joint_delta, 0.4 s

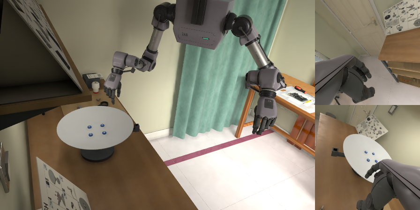R joints -7 15 124 14 -83 3, 414 -311 203, -7 -1 -100, 99 10 -7, 39, tips 15 9 124, 24 84 126, 5 43 74, -11 41 66, -27 37 59. L joints -1 43 124 27 -82 33, 461 420 307, 0 0 -100, -98 -20 0, 23, tips 15 -28 124, 22 -66 125, 5 -65 125, -11 -40 66, -27 -38 60. Torso joints 630. Base. Camera 1393 340 857, -80 -32 -50, -42 90 9

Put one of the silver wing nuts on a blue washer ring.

R350648436708747330478t500515500i498482500m500500500r500500500l500500499 L501499500498499499501t500500500i500500500m500500500r500500500l500500500 B500500500
